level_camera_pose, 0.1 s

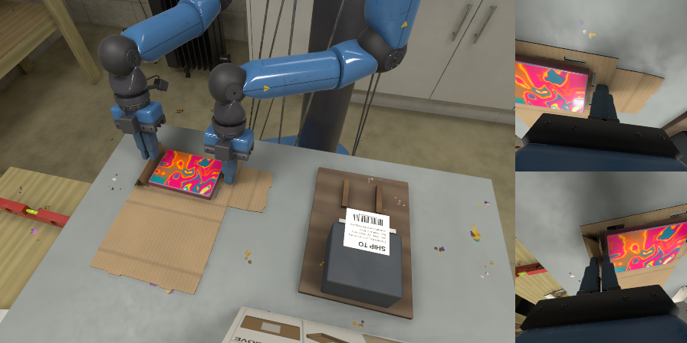R -267 559 460, 2 96 -27, 97 -8 -23, 10. L -81 587 408, -7 96 -26, 96 0 -27, 0. Base. Camera 1385, -2 81 58, 100 3 0
R433640365502596473597492477010 L480647352493596474596500473000 B500500500

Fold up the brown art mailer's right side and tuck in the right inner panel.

R433641365502596473597491477008 L480649352493597475596500473000
